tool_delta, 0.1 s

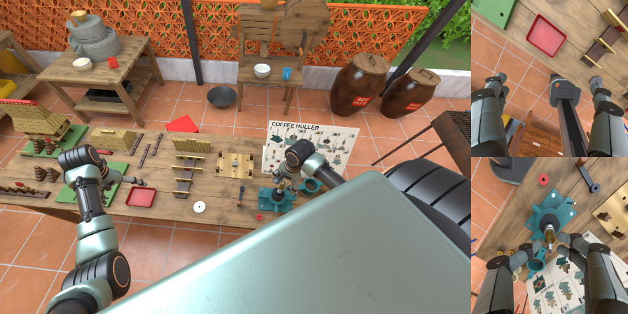R 203 718 323, 0 100 0, -64 0 77, 23, tips 0 -21 144, 12 19 145, -12 19 145. L -428 669 269, 0 100 0, 90 0 44, 126, tips 0 75 145, 12 -74 147, -12 -74 147. Base. Head -26 57. Camera 1680, 0 84 54, 100 0 0

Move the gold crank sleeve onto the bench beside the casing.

R500500501500500500507t500497501i500503501m500504501 L500500500500500500500 B500500500
